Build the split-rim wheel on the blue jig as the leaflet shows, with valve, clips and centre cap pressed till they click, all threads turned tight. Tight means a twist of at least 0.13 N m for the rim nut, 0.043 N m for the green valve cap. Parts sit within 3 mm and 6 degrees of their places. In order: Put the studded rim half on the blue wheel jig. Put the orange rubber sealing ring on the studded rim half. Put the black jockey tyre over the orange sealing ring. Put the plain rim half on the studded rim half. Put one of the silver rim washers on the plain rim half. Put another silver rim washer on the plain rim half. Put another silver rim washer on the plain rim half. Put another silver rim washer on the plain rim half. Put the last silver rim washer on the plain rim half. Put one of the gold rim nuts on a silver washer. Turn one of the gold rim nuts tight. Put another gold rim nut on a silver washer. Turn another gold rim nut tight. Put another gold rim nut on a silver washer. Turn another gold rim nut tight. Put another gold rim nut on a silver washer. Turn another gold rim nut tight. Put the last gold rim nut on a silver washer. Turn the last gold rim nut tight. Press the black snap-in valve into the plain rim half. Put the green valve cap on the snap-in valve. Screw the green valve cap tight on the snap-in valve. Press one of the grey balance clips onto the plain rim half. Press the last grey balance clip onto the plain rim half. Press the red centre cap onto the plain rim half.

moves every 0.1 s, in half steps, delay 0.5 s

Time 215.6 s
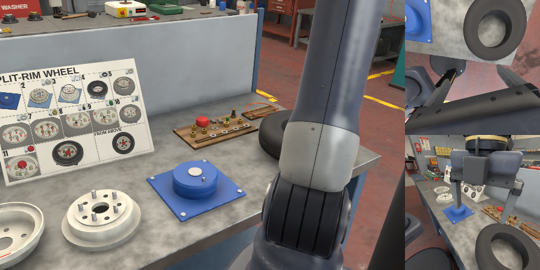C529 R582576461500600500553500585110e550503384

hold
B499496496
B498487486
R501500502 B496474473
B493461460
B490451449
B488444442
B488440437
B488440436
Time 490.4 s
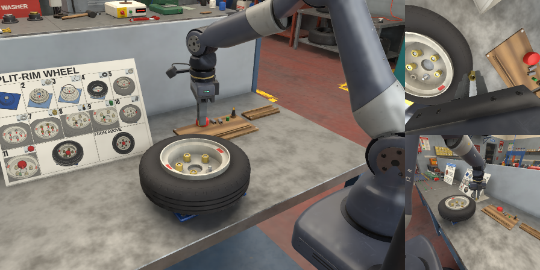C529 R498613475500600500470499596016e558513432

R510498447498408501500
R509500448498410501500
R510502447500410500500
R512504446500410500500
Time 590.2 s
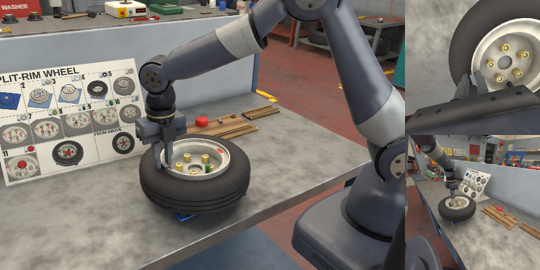C529 R475620431500600500585500553018e545517414

R532484586500508500500
R536488598500510500500
R540492605500510500500
R541496604500510500500
R541498604500512500500
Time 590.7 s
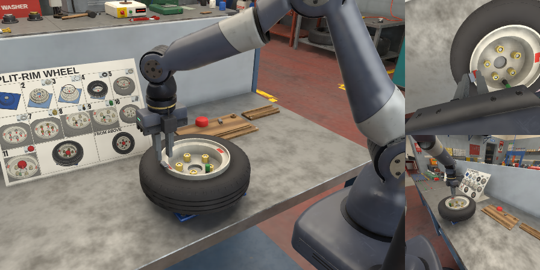C529 R476615434500600500585500552018e548515415

R540500600502512499500
R541500597502510499500
R540500595501508502504
R539500598501510502500
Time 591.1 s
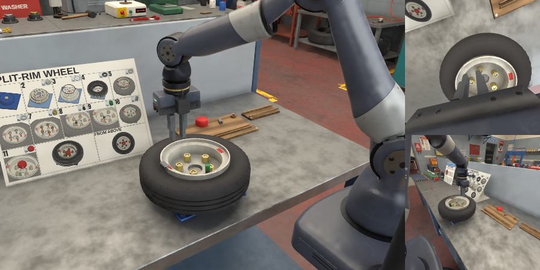C529 R483612455500600500588500547018e552514423

R540504600502510499500
R540506595502510499497
R537510592500510500500
R535510589500508500500
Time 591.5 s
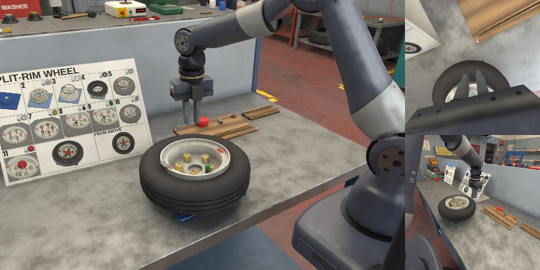C529 R492613477501600499592500539018e554516433

R534512587503508500500
R531518581503508500500
R529524578500508500500
R528530574500508500500
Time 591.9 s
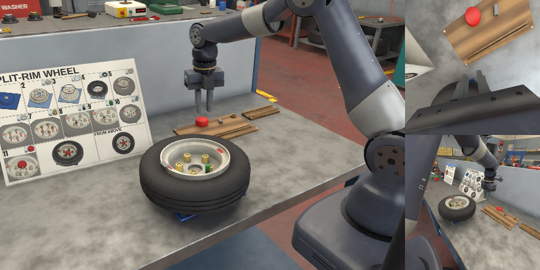C529 R500613498500600500595500532019e556521444

R527536569500506500500
R523542558503506500500
R521550544503506500500
R515550526
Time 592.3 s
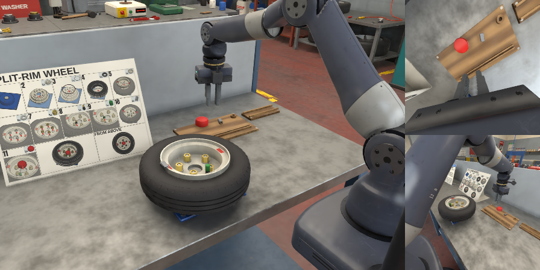C529 R507617517500600500597500526019e557528455

R508544511
R503526500
hold
hold
